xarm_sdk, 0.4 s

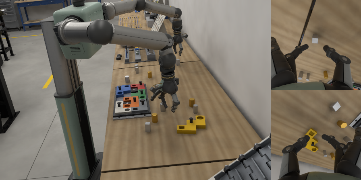R 563 -328 144, 0 0 -100, -72 69 0, 34, tips 0 -27 144, 23 102 129, 0 25 146, -23 98 133. L 538 609 106, 0 0 -100, 57 -82 0, 42, tips 0 31 145, 23 -103 129, 0 -29 146, -23 -103 129. Base. Camera 694 -1444 772, -23 88 -42, 97 21 -9
right.set_servo_cartesian([562.5, -328.3, 144.4, 179.8, 0.0, -133.7])
right.set_gripper_position(230)
right.move_thumb(0.0, -27.1, 144.5)
right.move_index(23.0, 101.7, 129.4)
right.move_middle(0.0, 24.7, 146.4)
right.move_ring(-23.0, 97.9, 133.3)
left.set_servo_cartesian([537.9, 609.4, 105.5, -179.9, 0.2, 34.7])
left.set_gripper_position(284)
left.move_thumb(0.0, 30.8, 144.7)
left.move_index(23.0, -102.7, 129.1)
left.move_middle(0.0, -29.1, 146.3)
left.move_ring(-23.0, -102.7, 128.9)
base.move(0.0, 0.0, 0.0)

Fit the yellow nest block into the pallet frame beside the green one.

right.set_servo_cartesian([614.5, -295.7, 124.2, 179.9, 0.1, -133.5])
right.set_gripper_position(242)
right.move_thumb(0.0, -28.1, 145.2)
right.move_index(23.0, 102.7, 128.9)
right.move_middle(0.0, 25.6, 146.9)
right.move_ring(-23.0, 99.0, 132.0)
left.set_servo_cartesian([537.4, 609.0, 105.3, -179.9, 0.2, 34.7])
left.set_gripper_position(286)
left.move_thumb(0.0, 31.5, 144.5)
left.move_index(23.0, -102.6, 129.2)
left.move_middle(0.0, -29.6, 146.4)
left.move_ring(-23.0, -102.8, 128.8)
base.move(-0.1, -0.1, 0.0)
